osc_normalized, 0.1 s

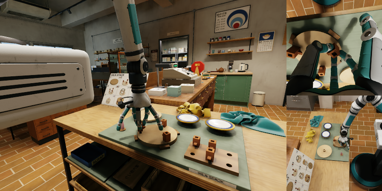R 480 38 70, 0 0 -100, 87 49 0, 21, tips 0 -17 146, 90 -29 145, 11 15 146, -12 15 145, -89 -29 145. Base. Camera 40 -279 325, 81 54 -22, 55 -84 -4

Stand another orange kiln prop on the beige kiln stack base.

[0.005, -0.004, -0.006, 0.000, 0.000, -0.014, 0.92, 0.000, 0.000, 0.000, 0.000, 0.000, 0.000, 0.000, 0.000, 0.000, 0.000, 0.000, 0.000, 0.000, 0.000, 0.000, 0.000, 0.000, 0.000]
